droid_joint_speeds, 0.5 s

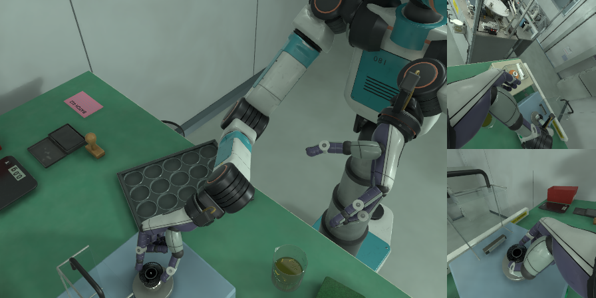R joints 44 13 -36 88 -13 -85 113, 693 -129 164, 65 24 -72, 37 -93 2, 22, tips 17 15 122, 15 70 123, 7 33 74, -8 29 67, -17 31 60. L joints 129 44 -113 143 49 -80 -154, 467 73 383, 72 -62 -32, -46 -77 44, 93, tips 15 10 122, 21 -103 119, 4 -105 123, -13 -106 119, -28 -101 98. Torso joints 480. Camera 848 218 866, -50 -47 -73, -68 73 -1

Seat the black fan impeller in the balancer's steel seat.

[-0.02, -0.01, -0.01, -0.06, -0.02, 0.06, 0.02, 0.92, 0.000, -0.009, 0.001, -0.002, 0.008, 0.000, 0.000, 0.002, 0.006, 0.000, 0.000, 0.002, 0.001, 0.000, 0.005, 0.00, 0.00, 0.00, 0.00, 0.00, 0.00, 0.00, 0.00, 0.000, 0.000, 0.000, 0.000, 0.000, 0.000, 0.000, 0.000, 0.000, 0.000, 0.000, 0.000, 0.000, 0.000, 0.000, 0.000]
